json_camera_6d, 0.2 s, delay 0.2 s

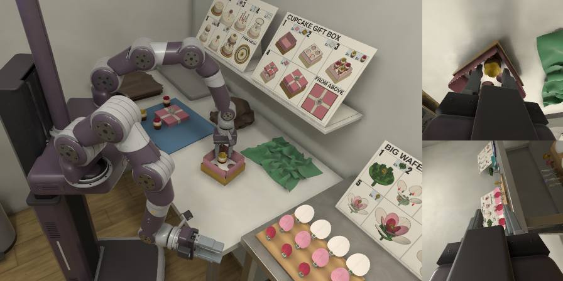R 22 336 965, 95 24 -22, -5 78 62, 47. L 52 57 1405, -5 78 63, 100 0 8, 45. Base. Camera 983, 5 -78 -62
{"right": {"position": [0.022, 0.336, 0.965], "rotation": [-0.317, 0.579, -0.751, -0.054, 0.780, 0.624], "gripper": 0.047}, "left": {"position": [0.052, 0.057, 1.405], "rotation": [-0.061, -0.632, 0.773, 0.997, 0.002, 0.081], "gripper": 0.045}, "base": [0.000, 0.000, 0.000]}

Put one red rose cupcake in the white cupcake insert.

{"right": {"position": [0.022, 0.336, 0.965], "rotation": [-0.317, 0.580, -0.751, -0.054, 0.779, 0.624], "gripper": 0.047}, "left": {"position": [0.052, 0.031, 1.386], "rotation": [-0.061, -0.632, 0.773, 0.997, 0.002, 0.081], "gripper": 0.045}, "base": [0.000, 0.000, 0.000]}
